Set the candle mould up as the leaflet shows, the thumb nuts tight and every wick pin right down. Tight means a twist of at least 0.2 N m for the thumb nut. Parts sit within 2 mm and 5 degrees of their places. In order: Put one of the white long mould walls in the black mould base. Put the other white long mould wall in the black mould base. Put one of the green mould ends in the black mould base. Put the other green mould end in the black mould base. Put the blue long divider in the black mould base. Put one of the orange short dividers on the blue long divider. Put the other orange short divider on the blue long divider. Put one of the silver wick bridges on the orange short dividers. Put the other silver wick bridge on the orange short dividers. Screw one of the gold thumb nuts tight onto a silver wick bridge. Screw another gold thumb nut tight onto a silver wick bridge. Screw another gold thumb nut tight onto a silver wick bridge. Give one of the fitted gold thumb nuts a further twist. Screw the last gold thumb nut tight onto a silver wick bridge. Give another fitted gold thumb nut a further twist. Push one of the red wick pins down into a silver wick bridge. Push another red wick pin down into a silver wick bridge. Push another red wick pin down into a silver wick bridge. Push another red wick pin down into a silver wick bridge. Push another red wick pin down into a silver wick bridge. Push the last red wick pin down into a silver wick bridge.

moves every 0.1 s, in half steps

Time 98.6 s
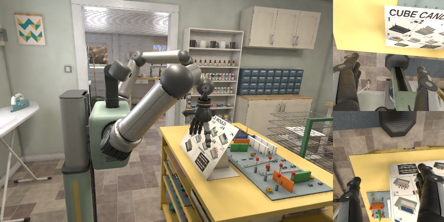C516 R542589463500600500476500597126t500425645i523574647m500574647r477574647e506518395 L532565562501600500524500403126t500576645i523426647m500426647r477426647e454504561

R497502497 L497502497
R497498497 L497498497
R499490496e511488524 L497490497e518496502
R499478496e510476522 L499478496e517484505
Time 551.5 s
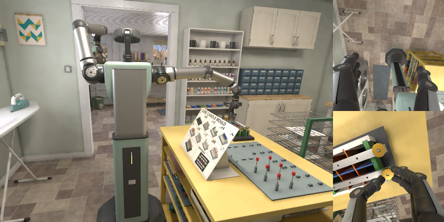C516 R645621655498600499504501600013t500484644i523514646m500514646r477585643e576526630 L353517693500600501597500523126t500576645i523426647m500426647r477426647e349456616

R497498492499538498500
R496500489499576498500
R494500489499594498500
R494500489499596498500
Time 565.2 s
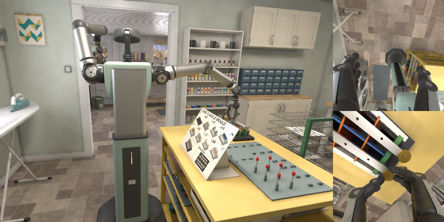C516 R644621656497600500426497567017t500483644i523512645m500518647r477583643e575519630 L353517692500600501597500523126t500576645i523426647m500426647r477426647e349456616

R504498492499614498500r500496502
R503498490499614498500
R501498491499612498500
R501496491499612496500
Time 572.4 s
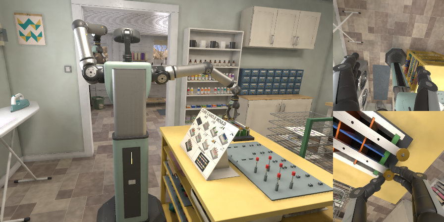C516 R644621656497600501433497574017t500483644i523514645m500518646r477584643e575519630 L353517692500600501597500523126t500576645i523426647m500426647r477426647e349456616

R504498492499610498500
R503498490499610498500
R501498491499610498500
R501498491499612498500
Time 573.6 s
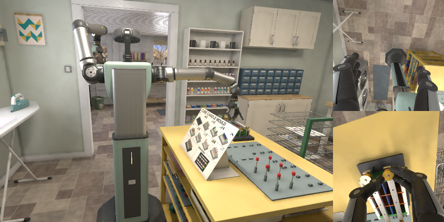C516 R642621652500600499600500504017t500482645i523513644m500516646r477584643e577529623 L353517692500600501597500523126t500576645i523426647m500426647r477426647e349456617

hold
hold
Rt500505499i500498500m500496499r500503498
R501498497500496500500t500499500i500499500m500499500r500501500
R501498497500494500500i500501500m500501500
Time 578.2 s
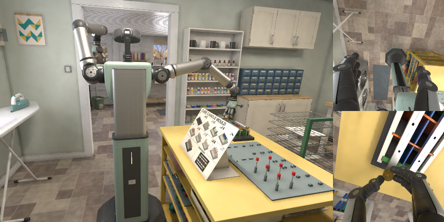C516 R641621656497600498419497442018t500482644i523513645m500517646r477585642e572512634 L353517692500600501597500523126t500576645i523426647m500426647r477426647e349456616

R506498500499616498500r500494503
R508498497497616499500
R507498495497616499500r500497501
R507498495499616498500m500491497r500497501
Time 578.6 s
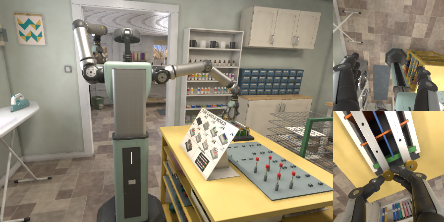C516 R643621656496600499403497525018t500482644i523513645m500518646r477580644e574516631 L353517692500600501597500523126t500576645i523426647m500426647r477426647e349456616

R506498494499616498500
R505498492499614498500
R503498490499614498500
R503498490499616498500
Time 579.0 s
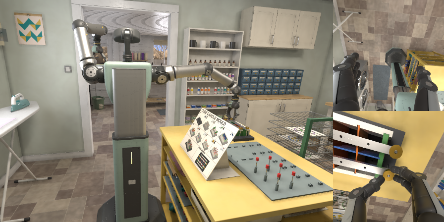C516 R644621655497600501457498590017t500482644i523513645m500518646r477578645e576521628 L353517692500600501597500523126t500576645i523426647m500426647r477426647e349456616

R503498490497616499500
R500496489497616499500
R498498490499616496500
R497498491499616496500
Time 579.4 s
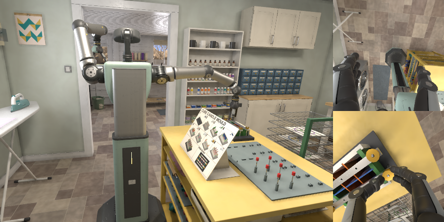C516 R644622654499600501541500591017t500482644i523513645m500517646r477578645e576525626 L353518693500600501597500523126t500576645i523426647m500426647r477426647e349456616

R493496492499614498500
R491496493499616498500
R492496495499616498500
R492496496499608498500
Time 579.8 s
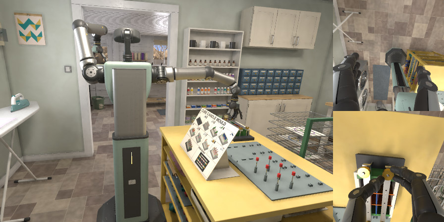C516 R643621652500600500596500529017t500482644i523513645m500516646r477578645e577528623 L353517692500600501597500523126t500576645i523426647m500426647r477426647e349456616

R493496498499570498500
hold
hold
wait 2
R499498498
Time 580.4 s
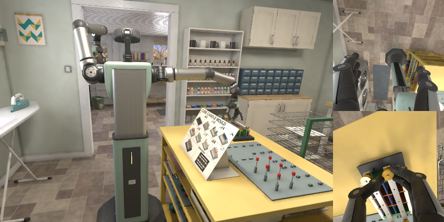C516 R642622652500600499600500498017t500482644i523513645m500516646r477578645e577529622 L353517692500600501597500523126t500576645i523426647m500426647r477426647e349456617

hold
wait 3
Rt500505499i500497499m500496499
R499496498500496500500t500501500i500499500m500499500
Rt500499500i500501500m500501500
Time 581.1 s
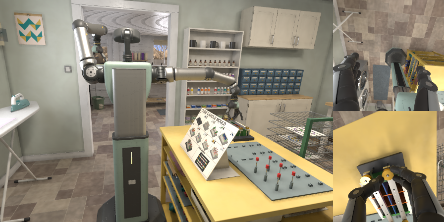C516 R642621652500600499600500500018t500481645i523513645m500517646r477578645e577529623 L353517692500600501597500523126t500576645i523426647m500426647r477426647e349456616

R499498498500488500500
R502498499503450501500t500499500i500502500m500501500
R504498501503410501500m500502500
R506496500501392502500t500496499i500504500m500504500
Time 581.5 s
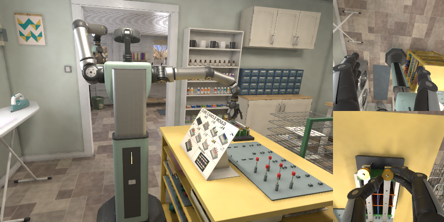C516 R643621653500600500590500544022t500479645i523515645m500518646r477578645e577528623 L353517692500600501597500523126t500576645i523426647m500426647r477426647e349456616

R505496502501386502500t500494499i500509500m500506500r500511494
R503498503501386502500t500493500i500509501r500514492
R501498504501386502500t500496500i500507501m500504500r500514492
R499498504503386501500i500504501r500513492
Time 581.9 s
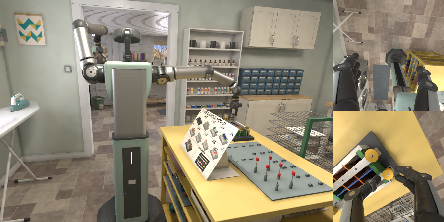C516 R645621654498600501525500597033t500473644i523523646m500524646r477591638e576525627 L353517692500600501597500523126t500576645i523426647m500426647r477426647e349456616

R498498505503388501500m500502501r500510493
R497496503503386501500r500509493
R495498504501388502500
R495498504502388499500t500500501
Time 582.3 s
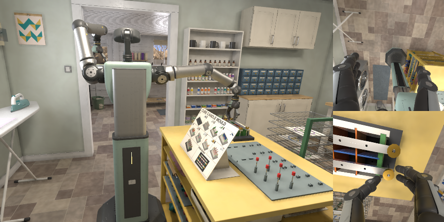C516 R644621656497600500444498583035t500473644i523524646m500525647r477599632e575522629 L353517692500600501597500523126t500576645i523426647m500426647r477426647e349456616

R492498503502384499500
R492496501503386501500r500504496
R492496501501386502500
R491496499501388502500
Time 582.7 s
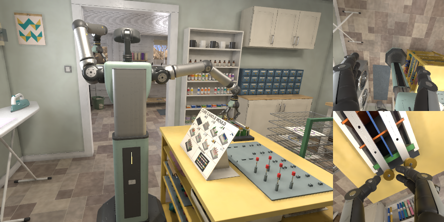C516 R643621656497600499401497512035t500473645i523524646m500525647r477600632e574516631 L353517692500600501597500523126t500576645i523426647m500426647r477426647e349456616

R490498497503388501500
R492498495503388501500
R491498493503388501500
R491498493503386501500
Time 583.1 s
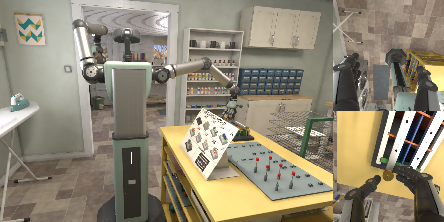C516 R641621656497600498426496433035t500473645i523524646m500525647r477600632e572512634 L353517692500600501597500523126t500576645i523426647m500426647r477426647e349456616

R495496491503386501500
R497498491503388501500
R497498491503396501500
R497498492502432499500
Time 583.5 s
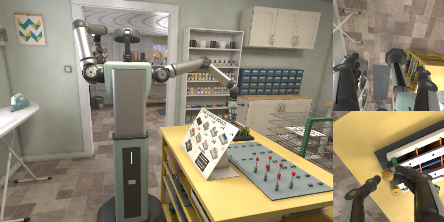C516 R641622654498600497495497400035t500473645i523524646m500525647r477600632e571510638 L353517692500600501597500523126t500576645i523426647m500426647r477426647e349456616

R499498496
R497498499500498500500
hold
hold
hold
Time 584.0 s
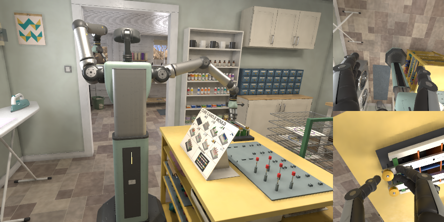C516 R640622654499600497499497400035t500473645i523524646m500525647r477600632e570510639 L353517692500600501597500523126t500576645i523426647m500426647r477426647e349456616

Rt500504500i500497500m500496500r500503497
Rt500508500i500493500m500492500
R497498499t500511500i500490500m500489500
Rt500503499i500499500m500498499r500503497
Rt500506498i500496499m500495498r500501499
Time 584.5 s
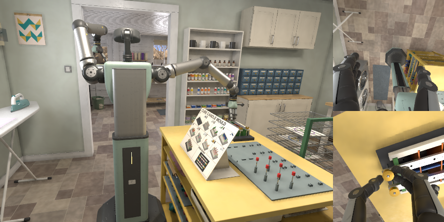C516 R640622655499600497498497400021t500480645i523517647m500518647r477599632e570510639 L353517692500600501597500523126t500576645i523426647m500426647r477426647e349456616

Rt500507497i500496498m500494497r500498502
Rm500494498r500495504
R499498498500506500500t500507498i500496499r500494505
R500498500500542500500t500507498m500494499r500494505
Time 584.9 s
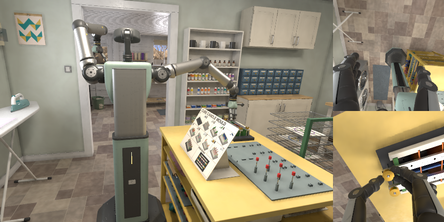C516 R640622655498600497497497400019t500481644i523514645m500518646r477595636e571510639 L353517692500600501597500523126t500576645i523426647m500426647r477426647e349456616

R501496502499582498500r500495504
R503498501499602498500t500507498i500498500m500493498
R503498501499604498500t500508497i500497499m500491497
R504498501499602498500t500509497i500496499r500499501
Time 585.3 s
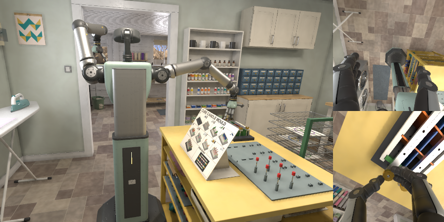C516 R641622656497600498434497425018t500482644i523514645m500518646r477589640e572511635 L353518692500600501597500523126t500576645i523426647m500426647r477426647e349456616

R504498501499602498500
R506498500499604498500t500510497m500490497
R506498498499604498500
R506498498500602500500
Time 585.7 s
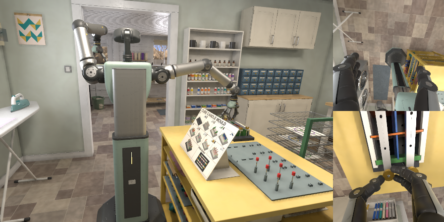C516 R642622657497600499400497492018t500483644i523513645m500518646r477589640e574514632 L353517692500600501597500523126t500576645i523426647m500426647r477426647e349456616

R505498496498602501500
R504498494497604499500t500509497i500495498
R504498494499604498500
R504498492499604498500
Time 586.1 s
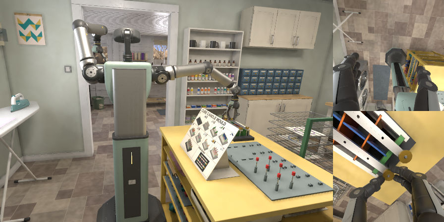C516 R644622656497600500423497564017t500483645i523513645m500518646r477589640e575519630 L353517692500600501597500523126t500576645i523426647m500426647r477426647e349456616

R504498492499594498500
R502498493499560498500
hold
R499498498
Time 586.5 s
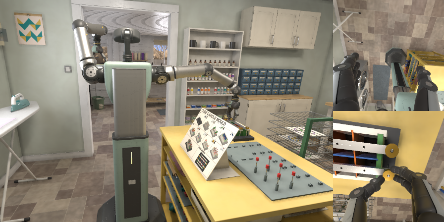C516 R644622655498600501460498592017t500483645i523513645m500518646r477589640e576522628 L353517692500600501597500523126t500576645i523426647m500426647r477426647e349456616

Rt500505498i500498499m500493498r500499500
R499498498500506500500t500508497i500496498m500491497
R500498494500542500500t500511496i500494498m500489497r500499501
R501498491500574500500t500512495i500493497m500488496r500496502
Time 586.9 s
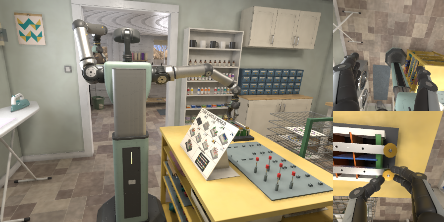C516 R644622655498600501471499596017t500483645i523513645m500517646r477588640e576523628 L353518692500600501597500523126t500576645i523426647m500426647r477426647e349456616

R500498494500558500500i500492497m500487496r500495503
Rt500512495r500498501
R499496496m500488496r500497501
R499496496499500498500t500508497i500496499m500492497
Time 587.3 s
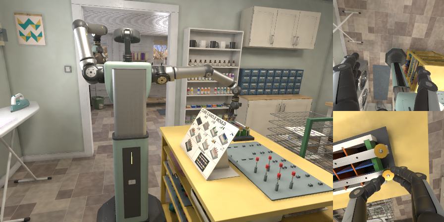C516 R645622655498600501496499600016t500483644i523513645m500517646r477584643e576524628 L353517692500600501597500523126t500576645i523426647m500426647r477426647e349456616

Rr500497501
Rm500491497r500496502
R499498496500508500500t500511496i500493497m500489496r500496502
R498498494500542500500t500512496i500492497m500488496
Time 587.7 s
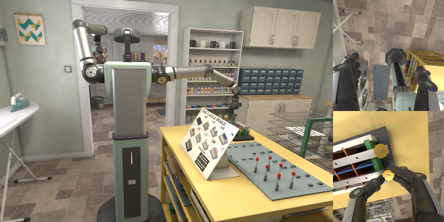C516 R645622655498600501499499600016t500483644i523513645m500517646r477580644e576524628 L353517692500600501597500523126t500576645i523426647m500426647r477426647e349456616

R497498492500574500500
R495496493500556500500t500510497i500494498m500490497
R497496497500522500500t500508497i500496499m500492498
Rt500509496i500495498m500491497
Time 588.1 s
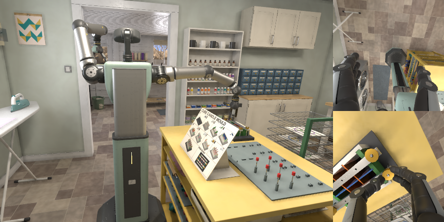C516 R645622654498600501535500594016t500483645i523513645m500516647r477578645e576525627 L353517692500600501597500523126t500576645i523426647m500426647r477426647e349456616

Rt500511496i500494498m500490497
R497498497t500512495i500492497m500489496
hold
R497498497499522498500t500510496i500494498m500491497
R496498495499564498500t500508497i500496498m500493497r500499500
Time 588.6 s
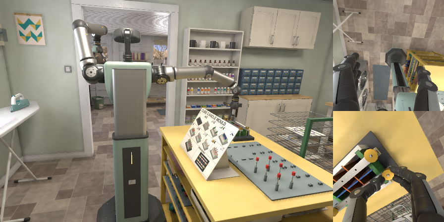C516 R645622654499600501540500591015t500483645i523512645m500515646r477578645e576525626 L353517692500600501597500523126t500576645i523426647m500426647r477426647e349456616

R494498494500570500500
R497498497500538500500t500510496i500495498m500493497
R497498499500510500500t500511496i500494498m500491497
Rt500512495i500493497r500501500
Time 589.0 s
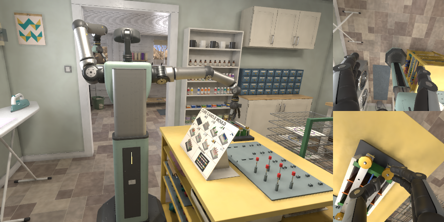C516 R644622653499600500567500574014t500483645i523513645m500515646r477577645e577527626 L353517692500600501597500523126t500576645i523426647m500426647r477426647e349456617

hold
R496498499500522500500
R492498496499564498500i500493497
R492496496499570498500
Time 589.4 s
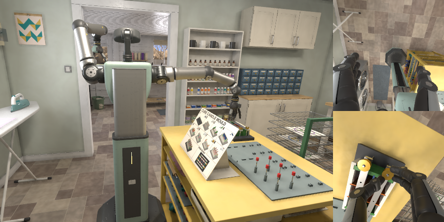C516 R644622652500600500581500559014t500483645i523512645m500514646r477578645e577527625 L353517692500600501597500523126t500576645i523426647m500426647r477426647e349456617

R496496499502540499500
hold
hold
R494498500500542500500
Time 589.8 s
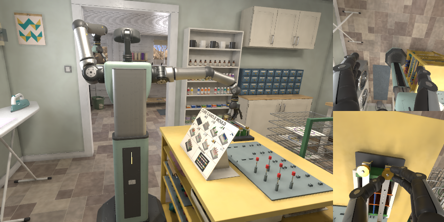C516 R643622652500600500590500544014t500483645i523512645m500514646r477578645e577527624 L353517692500600501597500523126t500576645i523426647m500426647r477426647e349456617

R491496499499578498500
R494496500499560498500
R498498501502526499500
hold
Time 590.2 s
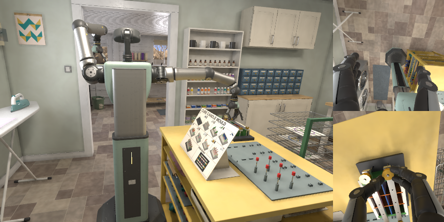C516 R642622652500600499600500507015t500482645i523512644m500515646r477578645e577529623 L353517692500600501597500523126t500576645i523426647m500426647r477426647e349456617

hold
hold
R496496501499542498500
R494496502499578498500
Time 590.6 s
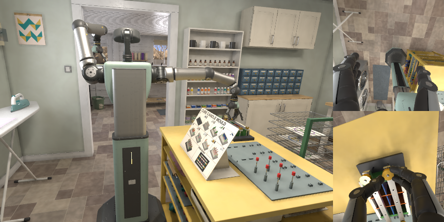C516 R642622652500600499600500496016t500482645i523511644m500516646r477578645e577529623 L353517692500600501597500523126t500576645i523426647m500426647r477426647e349456617

R496496499500562500500
Ri500497499m500488496
hold
R501496496501502497500
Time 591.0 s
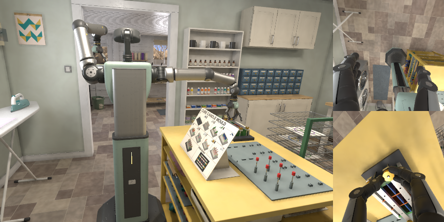C516 R641622653499600499595500470017t500482645i523509644m500517647r477578645e577530623 L353518692500600501597500523126t500576645i523426647m500426647r477426647e349456616

hold
hold
Rt500510497i500499500m500490497
Rt500503499m500497499
Rt500499500i500501500m500501500
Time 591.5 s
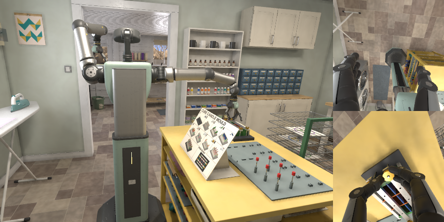C516 R642622653500600499595500469020t500481645i523510644m500518647r477578645e577530622 L353517692500600501597500523126t500576645i523426647m500426647r477426647e349456616

hold
Ri500502500m500501500
Rt500500499m500501500
Rt500498500i500504500m500503500
Rt500494500i500510501m500506500r500508496
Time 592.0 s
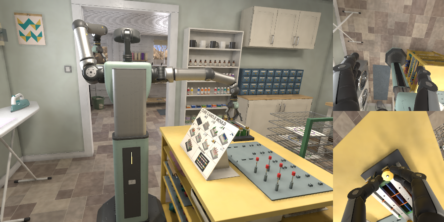C516 R642622653500600499595499469023t500478645i523512645m500520647r477578645e577530622 L353517692500600501597500523126t500576645i523426647m500426647r477426647e349456616

Rt500493499i500514501r500514492
Ri500511502r500519488
Rt500498500i500506501r500516489
Rr500512491
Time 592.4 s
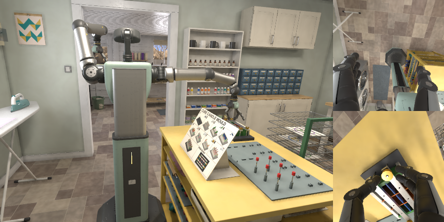C516 R642622653500600499595499469034t500473644i523524646m500525647r477595635e577530622 L353517692500600501597500523126t500576645i523426647m500426647r477426647e349456616

hold
Rr500504497
R497494499
R497478497r500501499
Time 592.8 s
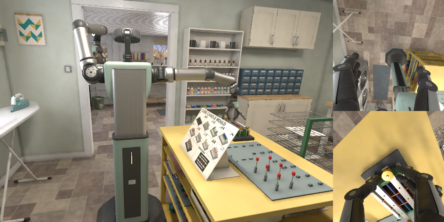C516 R642621653500600499595499469034t500473645i523525646m500525647r477602629e577530622 L353517692500600501597500523126t500576645i523426647m500426647r477426647e349456616

R499462496
R499458496
R497466497
R497480497
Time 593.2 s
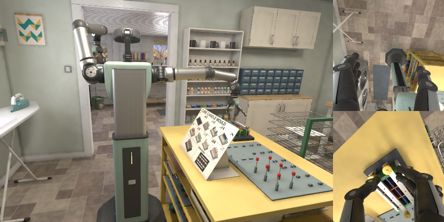C516 R642614652501600499595499469034t500473645i523525646m500525647r477602629e577527621 L353517692500600501597500523126t500576645i523426647m500426647r477426647e349456616

R497492499e497494510
hold
hold
hold
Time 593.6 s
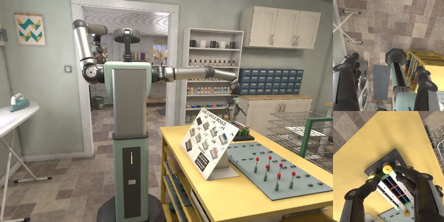C516 R642613653500600499595499469034t500473645i523525646m500525647r477602629e577526622 L353518692500600501597500523126t500576645i523426647m500426647r477426647e349456616

R497498497500500500500 B499500500
B493500500
B480500500
B466501499
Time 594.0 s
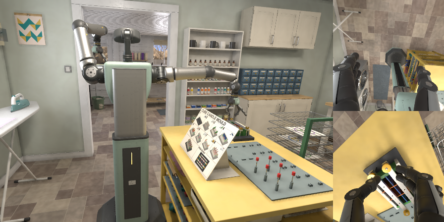C516 R642613651500600498595499469034t500473645i523525646m500525647r477602629e578526618 L354518691500600500597500523126t500576645i523426647m500426647r477426647e350456613

B454502499
B446502498
B439501498
B439501498
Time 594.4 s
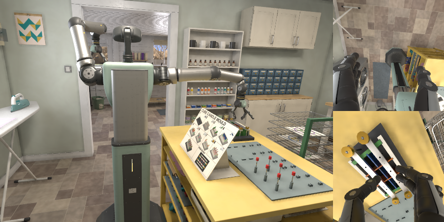C516 R648613625500600499595500468034t500473645i523525646m500525647r477602629e583526595 L359517666500600501597499523126t500576645i523426647m500426647r477426647e355456591

B440502499
B448502499
B455500501
B465500500
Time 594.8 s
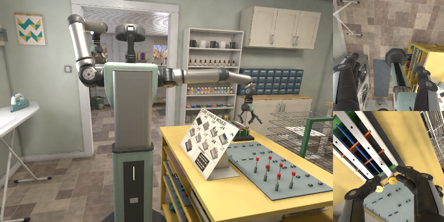C516 R654614605500600498595500468034t500473645i523525646m500525647r477602629e588525570 L366518648500600500597500522126t500576645i523426647m500426647r477426647e358456568

B479501499
hold
R488502507
hold
